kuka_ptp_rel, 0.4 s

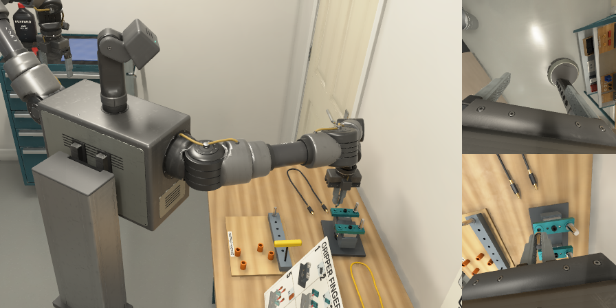R joints 91 46 -113 61 -71 11 73, 580 -504 150, 0 0 -100, 56 -83 0, 11. L joints 1 137 -7 116 -60 38 124, 346 530 445, 0 0 -100, 0 -100 0, 110. Torso joints 927. Base. Camera -740 -729 1201, 74 37 -57, 48 -87 6

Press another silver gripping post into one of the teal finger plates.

R: PTP_REL {A1 -2.43, A2 -0.62, A3 0.16, A4 -1.48, A5 1.96, A6 -0.29, A7 -0.37}
R: GRIP(0.0)
L: PTP_REL {A1 0.10, A2 -0.04, A3 -0.09, A4 0.02, A5 -0.02, A6 -0.02, A7 -0.06}
